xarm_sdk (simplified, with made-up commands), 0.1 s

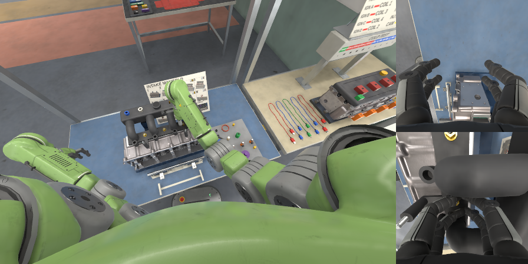R 516 18 239, 3 0 -100, 98 18 3, 0, tips 18 -5 147, 18 5 146, -18 9 148, -18 -1 143. L 337 516 237, 0 0 -100, 98 18 0, 84, tips 18 50 146, 18 -50 147, -18 -50 147, -18 50 147. Base. Camera 98 -8 920, 44 -6 -89, -14 -99 0
right.set_servo_cartesian([515.9, 17.9, 239.4, 178.2, 0.6, 100.1])
right.set_gripper_position(0)
right.move_thumb(18.4, -5.4, 146.6)
right.move_index(18.4, 4.9, 146.1)
right.move_middle(-18.4, 8.7, 148.3)
right.move_ring(-18.4, -0.7, 143.2)
left.set_servo_cartesian([336.8, 516.2, 237.2, -179.9, 0.2, 100.6])
left.set_gripper_position(565)
left.move_thumb(18.4, 50.2, 146.3)
left.move_index(18.4, -49.7, 146.9)
left.move_middle(-18.4, -49.8, 146.9)
left.move_ring(-18.4, 50.4, 146.7)
base.move(0.0, 0.0, 0.0)

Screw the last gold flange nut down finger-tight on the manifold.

right.set_servo_cartesian([504.0, 18.6, 240.8, 180.1, 0.0, 100.1])
right.move_thumb(18.1, 4.1, 142.2)
right.move_index(18.4, -8.5, 139.7)
right.move_middle(-18.4, -8.3, 140.4)
right.move_ring(-18.4, 6.5, 140.8)
left.set_servo_cartesian([334.6, 517.4, 237.1, -180.0, 0.3, 100.6])
left.set_gripper_position(569)
left.move_thumb(18.4, 50.0, 146.3)
left.move_index(18.4, -50.0, 146.9)
left.move_middle(-18.4, -50.1, 146.9)
left.move_ring(-18.4, 50.5, 146.7)
